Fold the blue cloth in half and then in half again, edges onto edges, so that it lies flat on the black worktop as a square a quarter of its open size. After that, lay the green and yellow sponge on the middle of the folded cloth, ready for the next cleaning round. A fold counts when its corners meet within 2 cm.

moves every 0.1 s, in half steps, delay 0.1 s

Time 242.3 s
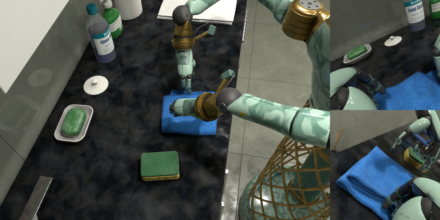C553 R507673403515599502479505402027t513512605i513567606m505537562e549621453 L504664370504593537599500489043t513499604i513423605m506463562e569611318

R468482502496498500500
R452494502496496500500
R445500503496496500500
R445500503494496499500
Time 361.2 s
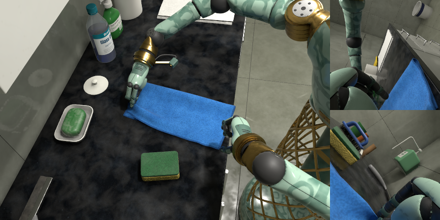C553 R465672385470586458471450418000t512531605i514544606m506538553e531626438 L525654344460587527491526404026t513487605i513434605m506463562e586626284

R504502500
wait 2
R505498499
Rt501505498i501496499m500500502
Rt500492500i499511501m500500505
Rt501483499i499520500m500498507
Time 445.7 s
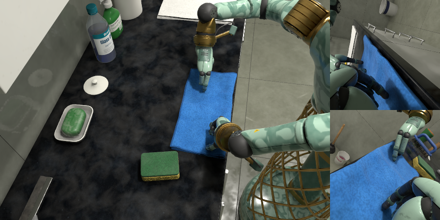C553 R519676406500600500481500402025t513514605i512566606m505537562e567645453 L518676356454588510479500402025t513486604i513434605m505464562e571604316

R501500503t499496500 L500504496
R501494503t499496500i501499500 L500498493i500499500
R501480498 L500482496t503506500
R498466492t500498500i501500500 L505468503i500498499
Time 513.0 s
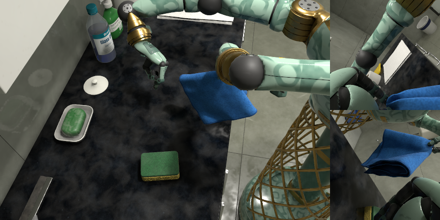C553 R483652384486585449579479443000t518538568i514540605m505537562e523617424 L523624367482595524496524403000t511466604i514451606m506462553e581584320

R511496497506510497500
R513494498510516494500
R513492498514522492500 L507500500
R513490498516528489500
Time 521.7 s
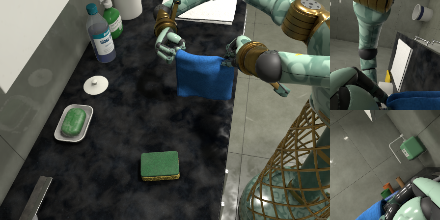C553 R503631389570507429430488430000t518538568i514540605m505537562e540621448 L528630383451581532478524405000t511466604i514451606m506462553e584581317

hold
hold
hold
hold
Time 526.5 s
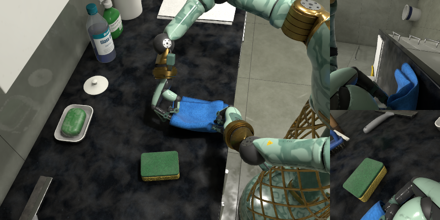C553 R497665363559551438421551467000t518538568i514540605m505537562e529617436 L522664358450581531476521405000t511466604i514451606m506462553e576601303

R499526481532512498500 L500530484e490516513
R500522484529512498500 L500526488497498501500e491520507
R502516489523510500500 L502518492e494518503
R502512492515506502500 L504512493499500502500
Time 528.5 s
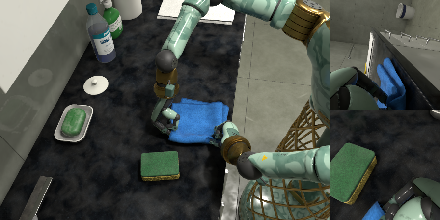C553 R495674358553568449419558493000t518538568i514540605m505537562e524610424 L521673354450582528475518405000t511466604i514451606m506462553e574606303

Le504524481
Le501524487
R504494500496498500500 L504494500
R505486503490496501500 L503486502
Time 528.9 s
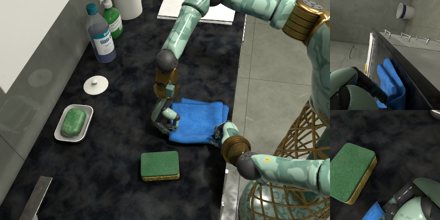C553 R495674358553567449419558493000t518538568i514540605m505537562e524610424 L521672354449582528476518405000t511466604i514451606m506462553e575610299

R506478506482492503500 L505476503
R507468509475488504500 L507468504500498500500e503486499
R507462509469486505500 L507464504503498499500
R507460509466486506500 L505460503503498499500
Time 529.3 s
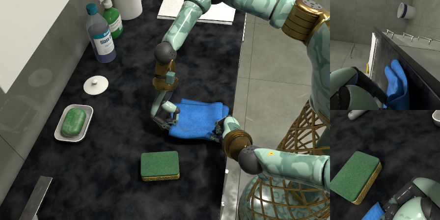C553 R496668360556560443419555478000t518538568i514540605m505537562e526612430 L521667354449582528477518404000t511466604i514451606m506462553e576607298

R507460509466486506500 L507460504
R507462509466488506500 L506460506
R507462509466488506500 L505460507501498498500
R507462509465488508500 L505460507502498497500
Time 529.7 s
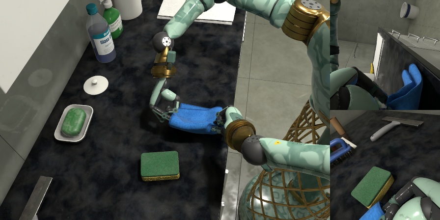C553 R496659361560547435420543458000t518538568i514540605m505537562e529616436 L521658356450582528477519404000t511466604i514451606m506462553e578601298

R507462509465488508500 L507460509
R505462507465488508500 L507460509501500498500
R505460507465488508500 L505460507502500497500
R507460509467490509500 L505458507
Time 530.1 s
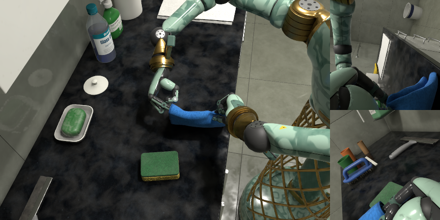C553 R497651363563533430423526442000t518538568i514540605m505537562e531619439 L522649358451583528479520404000t511466604i514451606m506462553e580594301

R507460509467492509500 L507458509502498497500
R508458510468492507500 L508458510500498496500e505484515
R509458512470492508500 L507458509500498496500
R509458512473494507500 L507458509
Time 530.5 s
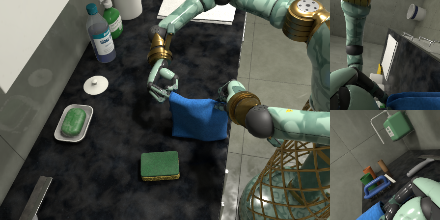C553 R497642365566519428426506433000t518538568i514540605m505537562e532621439 L522640360454584528480521404000t511466604i514451606m506462553e582589303

R507460511473494507500 L506456510500498496500
R508466514472494504500 L507456511501498494500
R511480520476498502500 L506458513502496489500
R514500527481500496500 L505462515500494484500
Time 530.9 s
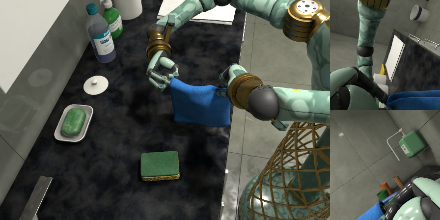C553 R498633369569507428429489431000t518538568i514540605m505537562e532621440 L523631362457586528483523404000t511466604i514451606m506462553e584584307

R518516529486500492500 L505468515498494480500
R522526527490500489500 L505476515499496478500
R522530522492500490500 L505486512498496480500
R522530518495500493500 L503492506498496483500
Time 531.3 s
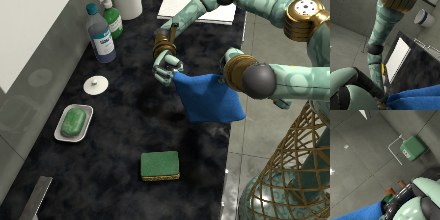C553 R501637375568495427427486433000t518538568i514540605m505537562e534623442 L523625365470592525490523403000t511466604i514451606m506462553e584582315

R520528514499500495500 L502496504501496487500
R517524510499500497500 L505498503500498488500
R516522509 L505498503499498490500
R514522508499498497500 L505498503500498493500
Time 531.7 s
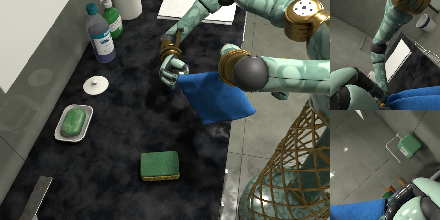C553 R504643378568492427427487433000t518538568i514540605m505537562e536624443 L523624367479595524495523403000t511466604i514451606m506462553e582583319

R510516506 L505500503500500496500
R506504501500500500500
hold
hold
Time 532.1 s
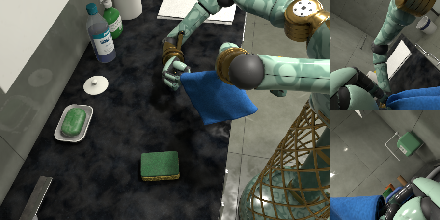C553 R505646379568491427427488433000t518538568i514540605m505537562e535625443 L523624367482595524496523403000t511466604i514451606m506462553e580585320

hold
hold
hold
hold
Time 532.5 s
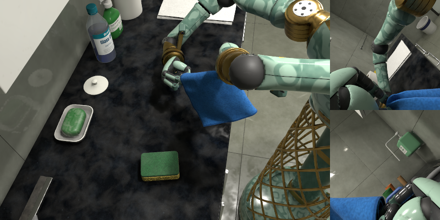C553 R506645379568491427427488433000t518538568i514540605m505537562e535625443 L523624367482595524496523403000t511466604i514451606m506462553e580585320

hold
hold
hold
hold
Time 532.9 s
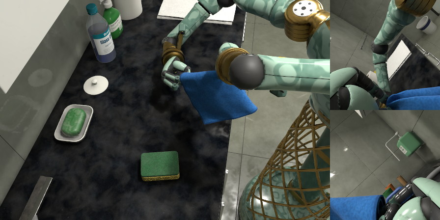C553 R505646379568491427427488433000t518538568i514540605m505537562e535625443 L523624367482595524496523403000t511466604i514451606m506462553e580585320

hold
hold
hold
hold
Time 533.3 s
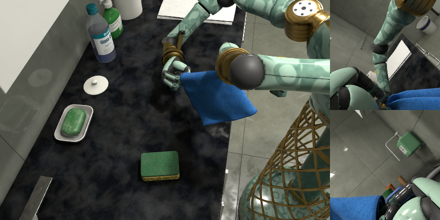C553 R505645379568491427427488433000t518538568i514540605m505537562e535625443 L523624367482595524496523403000t511466604i514451606m506462553e580585320

hold
hold
hold
hold
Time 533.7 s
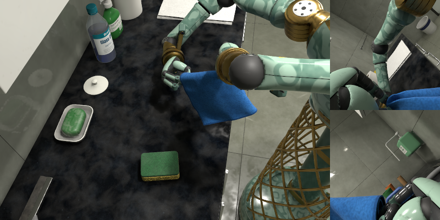C553 R505646379568491427427488433000t518538568i514540605m505537562e535625443 L523624367482595524496523403000t511466604i514451606m506462553e580585320

hold
R504500500505500499500
R504498500510500494500
R504498500518502490500
R503496499523502488500
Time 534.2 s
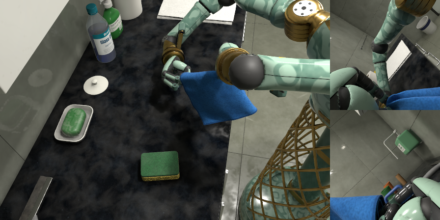C553 R505646379568492427427492433000t518538568i514540605m505537562e536624444 L523624367482595524496523403000t511466604i514451606m506462553e580585320

R504496500527502486500
R504496500531502483500
R504496500532502481500
R503498499531502483500
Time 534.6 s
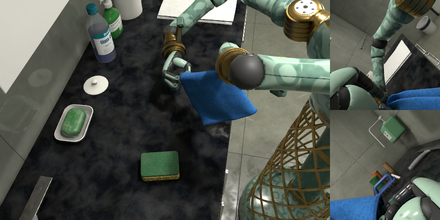C553 R505645379566499425426514434000t518538568i514540605m505537562e540622447 L523624367482595524496523403000t511466604i514451606m506462553e580585320

R503498499531500483500
R503496499531502483500
R504496500531502483500
R504496500529502482500
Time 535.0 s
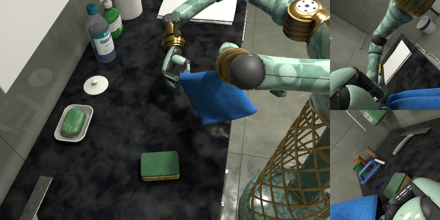C553 R505645380566508425429538441000t518538568i514540605m505537562e542621449 L523624367482595524496523403000t511466604i514451606m506462553e580585320

R503496499530502480500
R504498498532502481500
R504498498531502483500
R504496498531502483500
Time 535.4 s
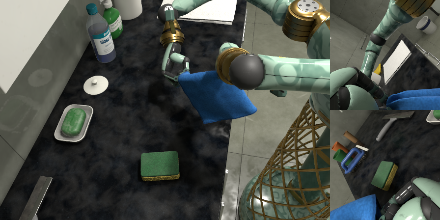C553 R505645380567517427434559453000t518538568i514540605m505537562e541620448 L523624367482595524496523403000t511466604i514451606m506462553e580585320

R503496499531502483500
R504496498531502483500
R503498499527502486500
R504498500521502487500
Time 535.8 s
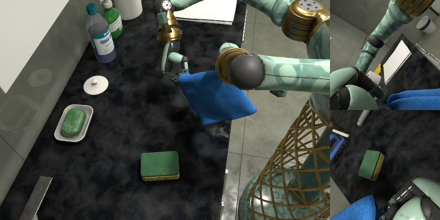C553 R505645380568525431442576470000t518538568i514540605m505537562e538619446 L523624367482595524496523403000t511466604i514451606m506462553e580585320

R505498499515500490500
R504498498510500494500
hold
hold
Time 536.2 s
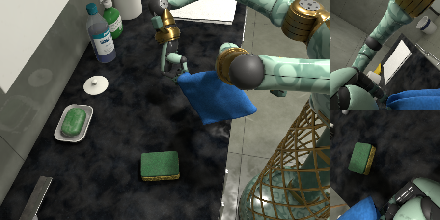C553 R505645380570528434448583481000t518538568i514540605m505537562e535618443 L523624367482595524496523403000t511466604i514451606m506462553e580584320

hold
R498500503
R490500508
R485500510
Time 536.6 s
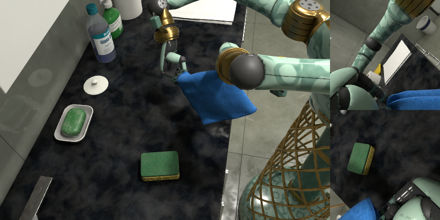C553 R504645380570528434448583481000t518538568i514540605m505537562e535618443 L523624367482595524496523403000t511466604i514451606m506462553e580584320

R486500508499500497500
R491500507495498493500
R496502502492496486500
R496506502489496480500e475514471 Le494508503
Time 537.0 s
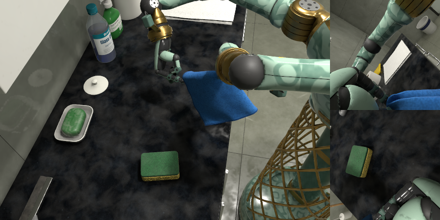C553 R501645382571523434452585478000t518538568i514540605m505537562e533618441 L523624367482595524496523403000t511466604i514451606m506462553e580585320

R497506501486494476500
R499506502487494474500
R500506500488494477500
R503504499491496483500
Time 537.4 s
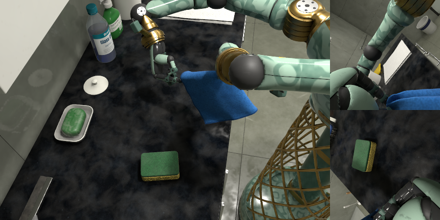C553 R499646383577504436469590469000t518538568i514540605m505537562e528620435 L523624367482595524496523403000t511466604i514451606m506462553e580584320

R504502500494498490500
hold
hold
hold
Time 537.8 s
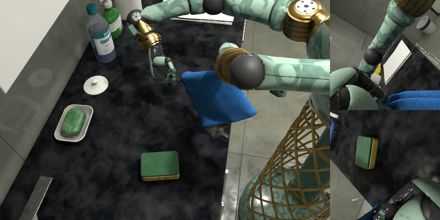C553 R499646383578496437476590465000t518538568i514540605m505537562e526622431 L523624367482595524496523403000t511466604i514451606m506462553e581584320

hold
hold
hold
hold
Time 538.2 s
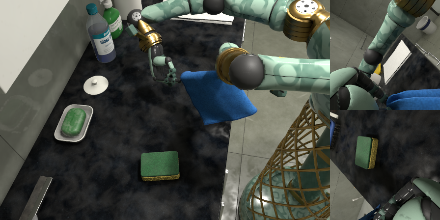C553 R499646383578496437476590465000t518538568i514540605m505537562e526622431 L523624367482595524496523403000t511466604i514451606m506462553e581584320

hold
hold
hold
hold
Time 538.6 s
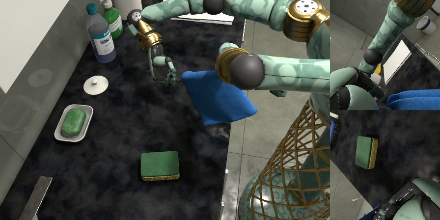C553 R499646383578496437476590465000t518538568i514540605m505537562e526622431 L523624367482595524496523403000t511466604i514451606m506462553e581584320

hold
hold
hold
hold
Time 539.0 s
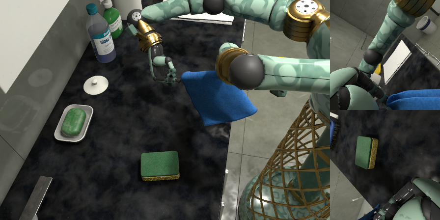C553 R499646383578496437476590465000t518538568i514540605m505537562e526622431 L523624367482595524496523403000t511466604i514451606m506462553e581584320

hold
hold
hold
hold
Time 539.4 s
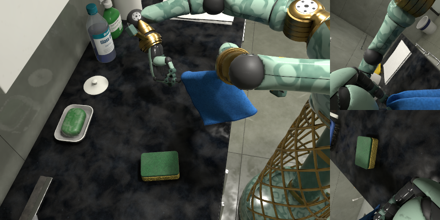C553 R499646383578496437476590465000t518538568i514540605m505537562e526622431 L523624367482595524496523403000t511466604i514451606m506462553e581584320

hold
hold
hold
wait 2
R499504506501502503500
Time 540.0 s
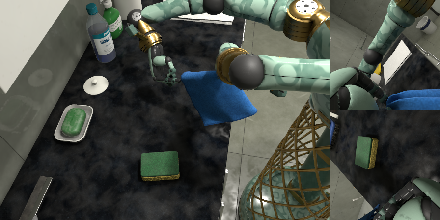C553 R499646383578496437476590465000t518538568i514540605m505537562e526622431 L523624367482595524496523403000t511466604i514451606m506462553e581584320

R492510514499506506500
R492514518499508509500
R493514519499510509500
R499518518497510510500
